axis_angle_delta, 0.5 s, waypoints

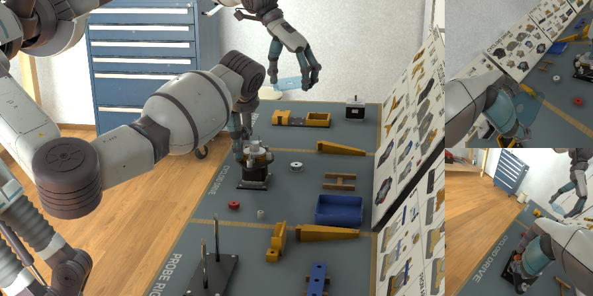R 647 -15 89, -1 0 -100, -8 100 0, 10, tips 21 36 153, 24 79 155, 9 55 93. L 733 296 176, 0 0 -100, -91 43 0, 87, tips 22 -4 153, 34 -112 155, 9 -111 154. Base. Camera 950 -1467 691, -21 90 -37, 98 22 -4

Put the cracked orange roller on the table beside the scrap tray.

right position: 0.0 0.0 0.0; gripper: 0.0; thumb: 0.0 0.8 0.0; index: 0.1 -0.8 0.0; middle: 0.0 0.0 0.0
left position: 0.0 0.0 0.0; gripper: 7.3; thumb: 0.1 -2.6 -0.1; index: -0.1 1.4 0.0; middle: 0.0 1.3 -0.1
base: 0.0 0.0 0.0
